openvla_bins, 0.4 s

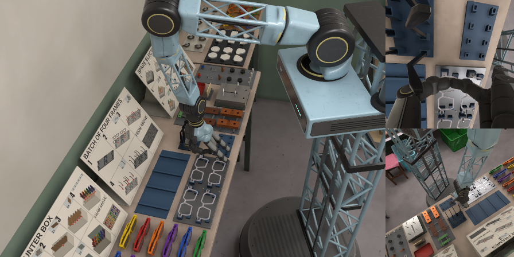R 45 104 1783, 16 71 68, 96 6 -29, 0, tips 0 -10 158, 30 105 172, 0 9 160, -30 105 172. Camera 1390, -7 -70 -71

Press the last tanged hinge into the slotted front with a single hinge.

123 132 134 128 128 128 0 128 129 127 128 128 128 128 128 128 128 128 128
